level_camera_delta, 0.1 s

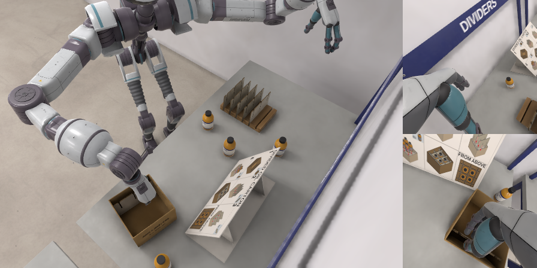R -233 1090 491, -33 85 41, 53 52 -67, 13, tips 22 41 153, 34 74 155, 9 74 154. L 492 773 1023, 0 100 0, -46 0 89, 119, tips 21 13 152, 30 -130 154, 6 -130 154. Base. Camera 1213, 1 82 57, 100 -1 0

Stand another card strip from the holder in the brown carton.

R504494496500500500499t500500500i500499500 L500500500 B500500500
